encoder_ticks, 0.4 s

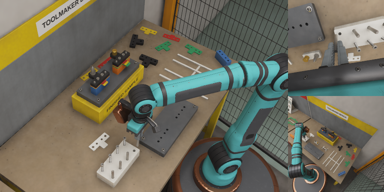R joints -40 -12 108 0 84 49, 420 304 142, 0 0 -100, 15 99 0, 9. Camera 147 1043 1292, 22 -62 -76, -91 -41 7
1590,1909,3281,2048,3000,2602,9

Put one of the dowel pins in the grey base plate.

1619,1832,3339,2048,3020,2573,0
